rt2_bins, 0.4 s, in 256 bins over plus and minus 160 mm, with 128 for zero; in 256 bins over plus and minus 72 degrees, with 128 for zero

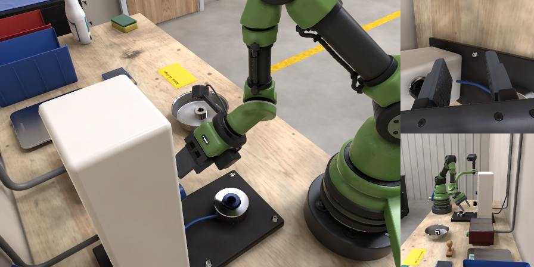R 316 15 117, 66 18 -73, -40 -74 -55, 44. Camera 198 408 580, 17 -71 -69, -98 -20 -4

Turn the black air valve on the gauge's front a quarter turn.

0 138 138 132 111 102 161 143
